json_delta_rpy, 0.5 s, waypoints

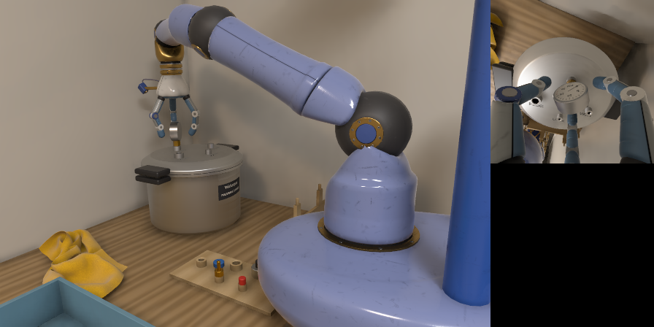R 582 -300 246, 0 0 -100, -44 -90 1, 73, tips 0 -45 147, 38 22 147, -39 23 147. Base. Camera 45 616 413, 33 -91 -25, -94 -34 -3

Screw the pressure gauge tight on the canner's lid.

{"arm": {"position": {"x": -0.3, "y": 0.5, "z": 0.9}, "rotation": {"roll": -0.1, "pitch": -0.1, "yaw": 65.6}, "thumb": {"thumb_x": 0.0, "thumb_y": 0.2, "thumb_z": 0.2}, "index": {"index_x": 0.4, "index_y": 0.2, "index_z": 0.0}, "middle": {"middle_x": -0.3, "middle_y": 0.2, "middle_z": 0.0}}, "base": {"forward": 0.1, "left": -0.2, "turn_left": 0.0}}
